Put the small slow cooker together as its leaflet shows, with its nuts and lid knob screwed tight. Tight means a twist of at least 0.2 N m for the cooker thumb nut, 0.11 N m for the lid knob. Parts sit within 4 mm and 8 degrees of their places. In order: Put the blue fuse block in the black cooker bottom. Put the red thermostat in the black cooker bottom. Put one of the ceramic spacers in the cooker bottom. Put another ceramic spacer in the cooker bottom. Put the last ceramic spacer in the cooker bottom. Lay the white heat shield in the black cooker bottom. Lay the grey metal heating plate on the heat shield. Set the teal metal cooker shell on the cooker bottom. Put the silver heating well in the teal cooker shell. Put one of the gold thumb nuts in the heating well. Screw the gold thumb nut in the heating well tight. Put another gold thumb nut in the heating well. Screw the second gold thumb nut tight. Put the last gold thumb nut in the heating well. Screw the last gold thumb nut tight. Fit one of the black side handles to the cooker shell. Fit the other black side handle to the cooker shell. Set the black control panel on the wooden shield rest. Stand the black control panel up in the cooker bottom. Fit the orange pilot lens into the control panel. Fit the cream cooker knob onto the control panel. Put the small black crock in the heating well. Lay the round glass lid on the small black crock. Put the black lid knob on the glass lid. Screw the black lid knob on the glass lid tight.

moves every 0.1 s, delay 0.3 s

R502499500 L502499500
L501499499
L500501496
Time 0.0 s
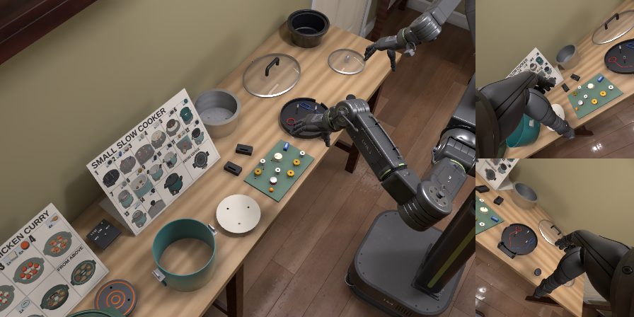C553 R610772553500600500417500555081t513490603i518589604m503589605r489590602l476588586e682723596 L546773474500600500583500445080t513510603i518411604m503410605r489410602l476412586e601743396

L498504491501499500500e503506495
L496508485e505511491
L495513479502498500500e507516488
L494519477502499499500e506523486
L494525478503501498500
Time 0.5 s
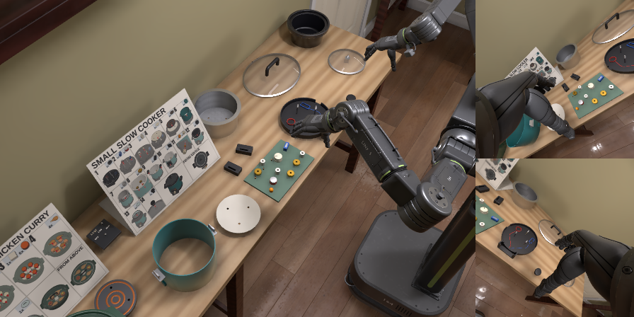C553 R610772553500600500417500555081t513490603i518589604m503589605r489590602l476588586e682723596 L545774473500600500583500445080t513510603i518411604m503410605r489410602l476412586e602745395

L495531484503503498500e501535488
R501500501 L497535492502506498500e497537492
L499536503502509498500e491539497
L502536513501512499500e485538503
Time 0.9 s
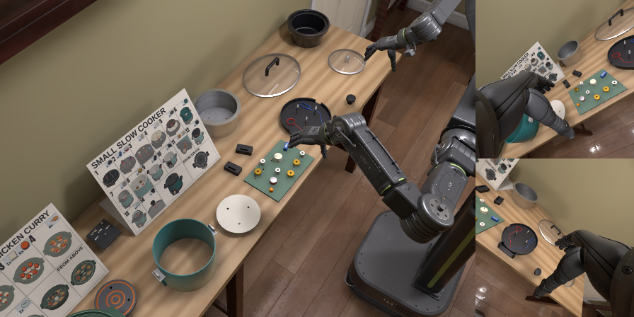C553 R610772553500600500417500555081t513490603i518589604m503589605r489590602l476588586e682723596 L543780466501600504584501445080t513510603i518411604m503410605r489410602l476412586e604754390

L504533522500514500500e480535508
L505530528498516501500e479530512
L506524531497516502500e478524515
L506519530497515503500e479517516
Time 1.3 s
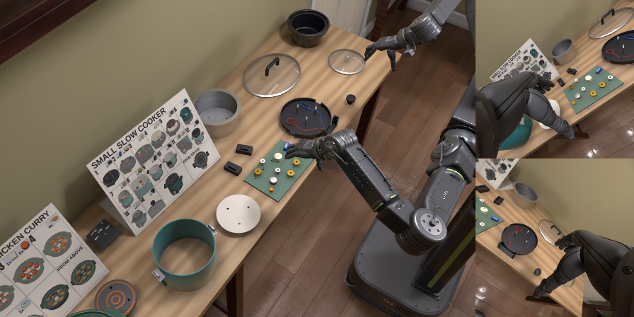C553 R610772553500600500417500555081t513490603i518589604m503589605r489590602l476588586e682723596 L542792466504600506578501438080t513510603i518411604m503410605r489410602l476412586e601765390

Re498498500 L506514527497514503500e482510514
L506510522497511503500e485506512
L505505515498508503500e490503509
L504503509e493502505
